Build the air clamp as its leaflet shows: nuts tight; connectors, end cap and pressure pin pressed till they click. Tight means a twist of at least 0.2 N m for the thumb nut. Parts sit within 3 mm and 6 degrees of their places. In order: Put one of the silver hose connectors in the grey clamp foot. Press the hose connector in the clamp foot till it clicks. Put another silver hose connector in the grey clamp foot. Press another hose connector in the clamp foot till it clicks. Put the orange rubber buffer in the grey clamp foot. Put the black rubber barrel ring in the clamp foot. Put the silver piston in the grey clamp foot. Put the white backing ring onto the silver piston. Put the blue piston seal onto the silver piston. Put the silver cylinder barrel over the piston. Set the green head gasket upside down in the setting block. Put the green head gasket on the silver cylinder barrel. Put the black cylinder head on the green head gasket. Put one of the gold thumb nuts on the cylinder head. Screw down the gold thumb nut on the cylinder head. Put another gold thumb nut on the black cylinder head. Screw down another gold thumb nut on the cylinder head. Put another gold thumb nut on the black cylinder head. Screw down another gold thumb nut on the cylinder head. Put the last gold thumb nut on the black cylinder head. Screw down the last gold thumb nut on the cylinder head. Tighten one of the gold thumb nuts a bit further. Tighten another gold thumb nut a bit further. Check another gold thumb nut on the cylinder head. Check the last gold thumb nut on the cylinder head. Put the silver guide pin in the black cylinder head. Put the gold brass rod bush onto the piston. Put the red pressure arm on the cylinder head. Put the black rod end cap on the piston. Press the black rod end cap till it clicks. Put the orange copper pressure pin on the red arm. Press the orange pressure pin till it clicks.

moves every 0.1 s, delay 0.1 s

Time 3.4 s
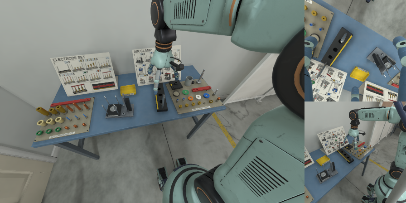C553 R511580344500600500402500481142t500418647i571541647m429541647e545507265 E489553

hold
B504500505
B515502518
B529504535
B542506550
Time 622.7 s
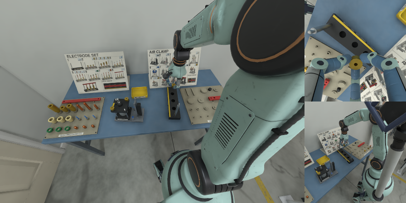C554 R529610359501600500482500598018t500484646i516509647m485509646e540509281 E476554

R453494498500498501500
R454497495500498501500
R452499494500498501500
R452500494500498501500
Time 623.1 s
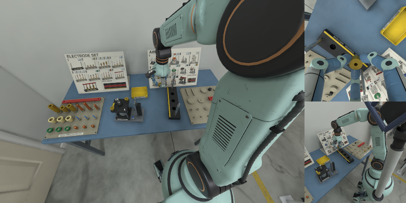C554 R508608357501600500479500598018t500484646i516509647m485509646e536510282 E476554

R452499494500498501500
R451498492500498501500
R451498491500498500500
R452498491500498501500
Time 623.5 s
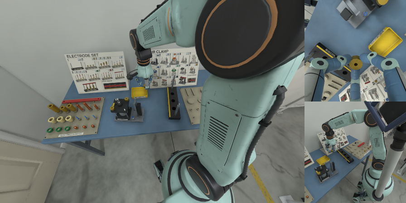C554 R487607354501600500476500597018t500484646i516509647m485509646e530512285 E476554

R453499492499498501500
R452498492500498501500
R452498492500498501500
R454499492500498501500
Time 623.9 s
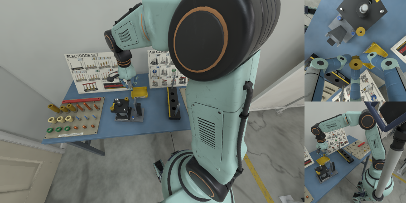C554 R466606350501600500473500596018t500484646i516509647m485509646e522516288 E476554

R456501493500498501500
R460501494500498501500
R465502494500498500500i479488488
R474508495t501512494i482490490m515491491
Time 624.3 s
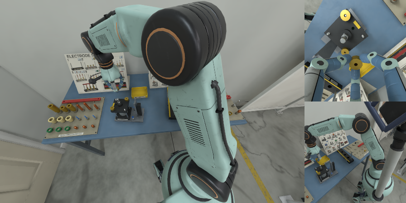C554 R447607347501600500470500595018t500484646i516509647m485509646e512521291 E476554

R482514497500499501500t501510496i485492492m512493494
R490517499
R496520500i485491492
R500519500m513493493
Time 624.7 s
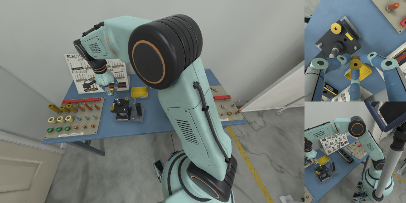C554 R440613346500600500469500595019t500483646i516509647m485509646e505525293 E476554

R501516501
R501512501
R501508500
R501504500
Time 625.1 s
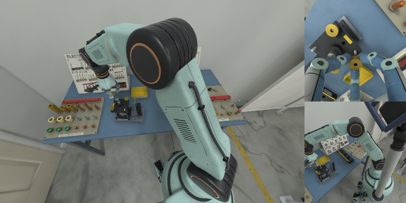C554 R440619346500600500469500595019t500483646i516509647m485508646e504527295 E476554

hold
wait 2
R500501500
R500504500
R500506501499500500500
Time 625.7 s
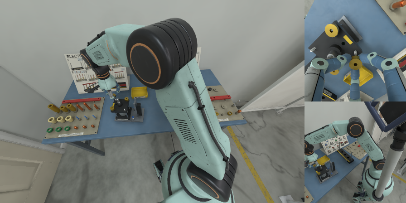C554 R440620346500600500469500595019t500483646i516509647m485508646e504527295 E476554

R500506501
R501506500499500500500
R501505499
Ri486491493m514494493
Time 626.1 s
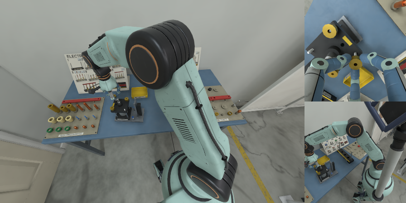C554 R441623346500600499469501595019t500483646i516509647m485508646e503528296 E476554

hold
hold
R499500500
R499501500
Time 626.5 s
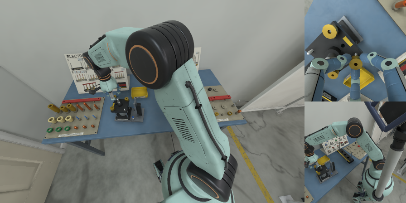C554 R441624346500600499469501595019t500483646i516509647m485509646e503528296 E476554

R499502500
R500503500
R500503500
R500502500
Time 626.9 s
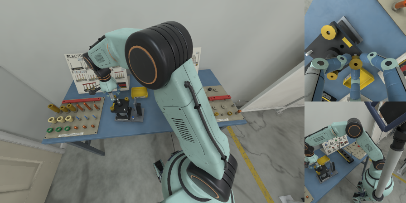C554 R440624346500600499469501595019t500483646i516509647m485509646e503528296 E476554

R500501500
hold
hold
R500502500
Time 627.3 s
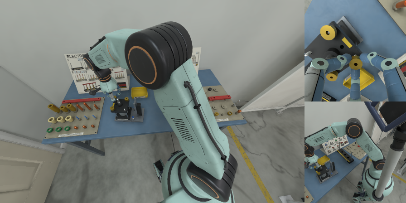C554 R440625346500600499469501595019t500483646i516509647m485509646e503529296 E476554

R500504500
R500504500
R500503500
R500503500
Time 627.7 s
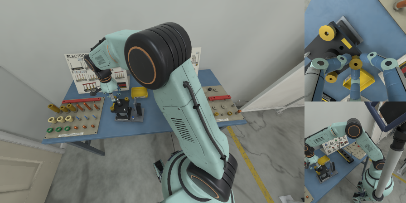C554 R440626346500600499469501595019t500483646i516509647m485509646e502529297 E476554

R500502500
R499501500
hold
Rt501512494i484491491m514492492
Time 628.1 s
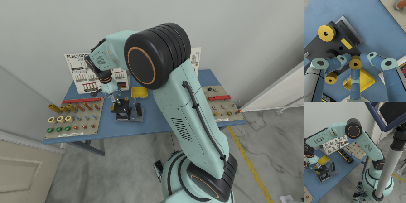C554 R440627346500600499469501595019t500483646i516509647m485509646e502529297 E476554

Rt501513493i482490490m516491491
Rt501515492i481489488m518490489
Rt501515492i480488488m520490489
R499500500500502500500t501515492
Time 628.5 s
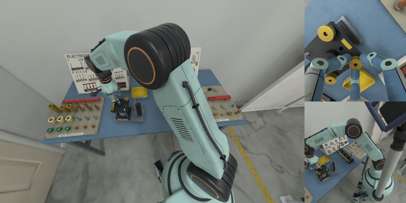C554 R440627346500600499469501595018t500484646i515509647m485509646e502529297 E476554

R499500500500509500500t501515492
R499501500500516500500
R499501500500518500500
R499501500500518500500
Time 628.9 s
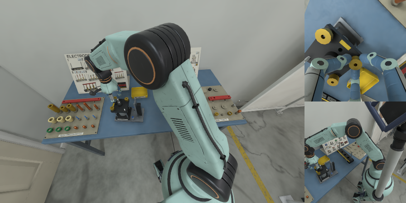C554 R440627346500600499481501598018t500484646i515509646m485509646e502529297 E476554

R499500500500518500500
R499500500500518500500
R500500500500518500500
R500500500500518500500
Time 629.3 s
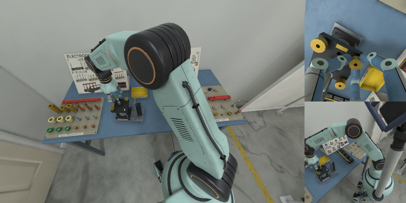C554 R440627346500600499508501600018t500484646i515509646m485509646e502529297 E476554

R500500500500518500500t501514493i481488489m519490489
R500500500500518500500t501510496i486491493m514493493
R500500499500518500500
R499500499500518500500t501510495
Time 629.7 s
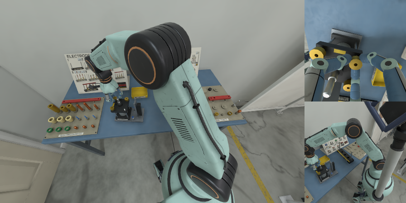C554 R440627346499600499538501592019t500483646i516509647m485509646e502529297 E476554

R500501500500517500500i485492492m513492493
R500501500500518500500t501512494i483491490m515491491
R500500500500518500500t501512494m515490491
R500500499500517500500t501510495i485492492m513492493
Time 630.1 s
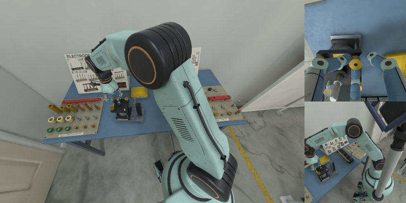C554 R440627346499600499559501581019t500484646i516509647m485509646e502529297 E476554

R500500499500517500500t501510495
R500500499500516500500t501511495
R500500500500509500500t501512494i482490490m516491491
Rt501514493i480489488m518489489
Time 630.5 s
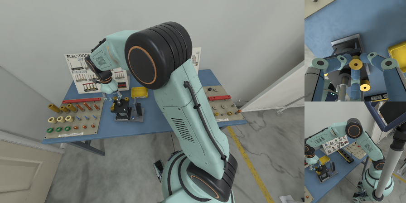C554 R440627346499600500577501563019t500484646i516509647m485509646e503529296 E476554

Rt501514493
Rt501510495i485492492m513492493
R500500499t501510495
Rt501510495
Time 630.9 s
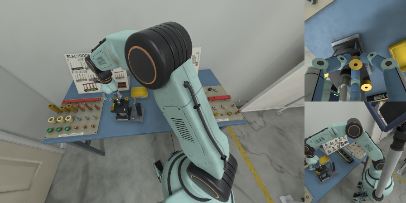C554 R440627346499600500579501562019t500484646i516509647m485509646e503529296 E476554

Rt501510495
Rt501512495i483491491m515491492
Rt501513493i481490489m517490490
Rt501515493i479489488m519489489
Rt501515493
Rt501515493
Rt501514493
